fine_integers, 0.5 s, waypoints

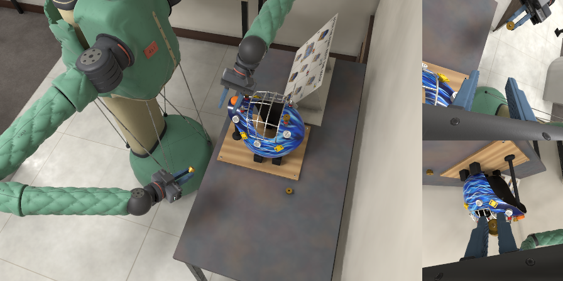R 471 -401 939, 36 86 -36, -92 38 -1, 14. L 533 -177 1080, -20 -58 -79, -92 -18 36, 40. Base. Camera 881 -822 2044, -30 44 -85, 90 43 -10
47148,-40100,93920,-11280,16692,7604,1396,53278,-17680,107958,20090,-14826,2628,4000,0,0,0

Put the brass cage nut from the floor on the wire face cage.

51603,-34057,100109,-10978,14945,7641,0,53603,-27988,104529,21096,-7983,548,3999,3,8,9
